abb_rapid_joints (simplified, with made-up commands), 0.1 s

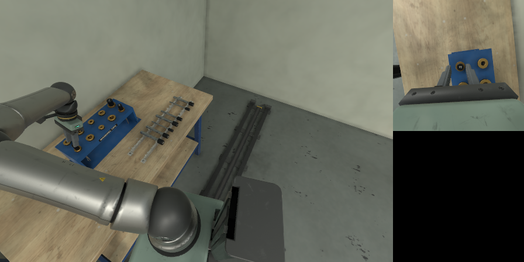R joints -8 61 -61 92 -105 -82 34, 563 -203 194, 14 37 -92, 95 -32 2, 35. Torso joints 584. Base. Camera -50 78 827, 14 -58 -80, -97 -24 0
MoveAbsJ [-8.0,61.5,-61.4,92.1,-105.5,-82.1,34.2], v10, fine, tool0;
g_MoveTo 35.1;
Set_torso [584.0];
Set_base [0.0,0.0,0.0];

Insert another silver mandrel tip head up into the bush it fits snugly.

MoveAbsJ [-9.9,59.3,-63.5,97.3,-106.4,-78.1,25.5], v300, fine, tool0;
